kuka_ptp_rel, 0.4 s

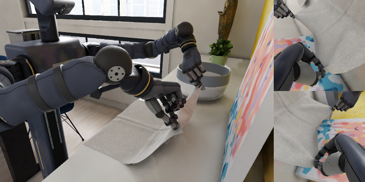R joints 93 43 -73 84 102 -60 -62, 658 -151 166, 58 3 -82, 0 100 3, 0, tips 15 41 123, 17 55 124, 7 45 63, -10 43 56, -22 41 51. L joints 90 38 -64 83 88 -74 -61, 657 162 164, 58 14 -81, 0 99 17, 0, tips 16 -39 123, 17 -54 124, 6 -45 63, -10 -43 56, -22 -42 51. Torso joints 648. Camera 757 -540 428, -43 81 -41, 88 47 1

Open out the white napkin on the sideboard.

R: PTP_REL {A1 -6.25, A2 -6.77, A3 0.23, A4 -12.80, A5 -1.03, A6 3.72, A7 -10.99}
R: GRIP(0.5)
L: PTP_REL {A1 -4.27, A2 -5.98, A3 -2.36, A4 -11.50, A5 -4.35, A6 5.51, A7 -8.55}
SET_torso({t1 -1.6})
